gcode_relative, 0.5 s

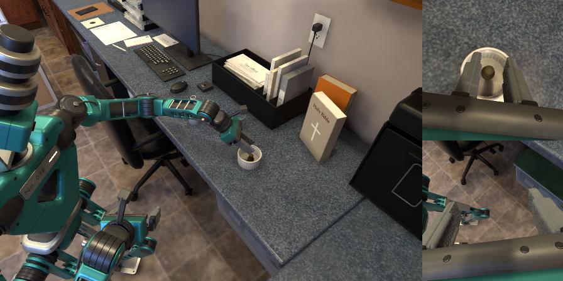R 352 -28 174, -9 75 -65, 99 14 3, 94. L 626 342 87, 73 -1 -69, -1 -100 0, 32. Camera 611 -366 837, -12 68 -72, 99 17 -1

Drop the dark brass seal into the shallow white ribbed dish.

T2 G91 G1 X-39.1 Y0.0 Z68.2
